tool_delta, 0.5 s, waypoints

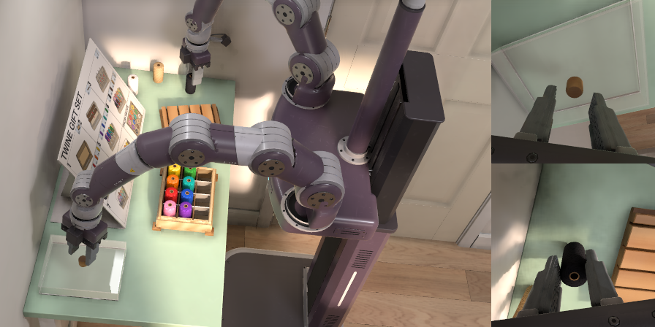R 29 1455 1493, 0 100 0, 48 0 -88, 31. L -206 1438 847, -9 99 -13, 85 1 -52, 40. Base. Camera 1522, 10 77 62, 99 -13 0

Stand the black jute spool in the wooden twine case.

R478552422500501494471 L500501500500500500500
